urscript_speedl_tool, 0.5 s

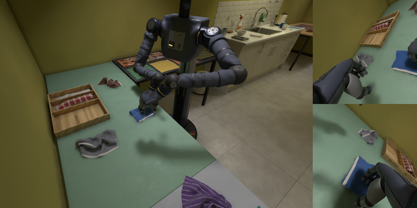R -49 692 854, 4 100 3, -82 5 -57, 48, tips 15 -2 124, 21 62 127, 3 61 127, -13 61 122, -30 80 111. L -34 550 649, -7 100 -4, 100 8 5, 34, tips 15 -22 124, 21 -71 125, 4 -71 125, -13 -72 122, -28 -73 109. Base. Camera 732, 1 61 79, 100 -2 0

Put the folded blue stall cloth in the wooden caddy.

speedl(in_tool([-0.001, 0.001, 0.032, 0.01, 0.00, 0.00]), a=5) # right
rq_move(141) # right
set_thumb([0.000, 0.000, 0.000]) # right
set_index([0.000, -0.007, -0.001]) # right
set_middle([0.002, -0.007, -0.002]) # right
set_ring([0.000, -0.004, 0.000]) # right
set_little([0.001, -0.002, 0.000]) # right
speedl(in_tool([0.000, 0.000, 0.000, 0.00, 0.00, 0.00]), a=5) # left
rq_move(166) # left
set_thumb([0.000, 0.000, 0.000]) # left
set_index([0.000, 0.000, 0.000]) # left
set_middle([0.000, 0.000, 0.000]) # left
set_ring([0.000, 0.000, 0.000]) # left
set_little([0.000, 0.000, 0.000]) # left
set_base([0.000, 0.000, 0.000])
